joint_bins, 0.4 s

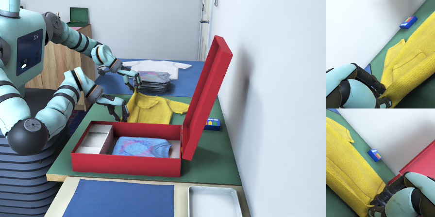R joints 54 46 -58 134 49 -120 120, 464 -106 39, 26 0 -97, 97 0 26, 0, tips 15 32 104, 18 43 106, 6 41 104. L joints 37 57 -41 139 44 -103 103, 464 188 41, 26 0 -97, -97 0 -26, 0, tips 14 -34 103, 17 -47 105, 3 -41 104. Torso joints 180. Base. Camera 663 -1020 512, -6 91 -41, 100 7 2

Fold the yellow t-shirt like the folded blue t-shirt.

117 127 120 137 117 121 136 0 128 128 128 128 128 128 128 128 128 115 128 121 137 112 127 134 0 128 128 128 128 128 128 128 128 128 127 128 128 128
